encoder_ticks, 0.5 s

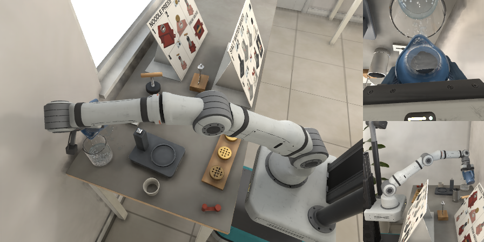R joints -25 53 41 -32 89 96, 747 189 140, 18 -50 -84, 94 34 0, 76. Torso joints 317. Base. Camera 312 505 794, 21 -54 -82, -93 -37 1
1764,2649,2519,1681,3064,3146,76,317,0,0,2048

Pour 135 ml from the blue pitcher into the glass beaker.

1805,2640,2501,1815,3057,3096,67,317,0,0,2048
